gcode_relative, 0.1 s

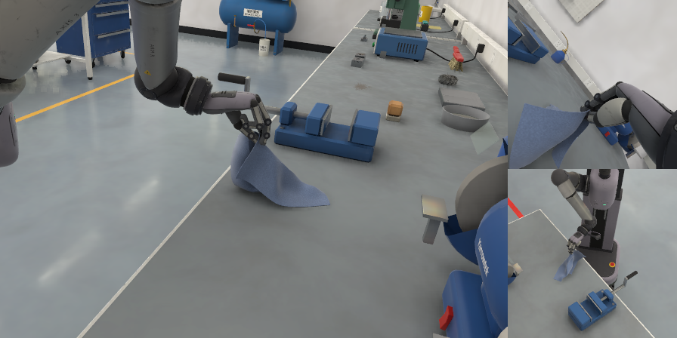R 500 -117 918, 49 -29 -82, 71 -42 57, 0, tips 12 32 105, 20 39 104, 6 39 105, -9 36 47. Camera 161 -702 1197, 44 78 -45, 89 -45 8

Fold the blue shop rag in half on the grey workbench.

G4 P0
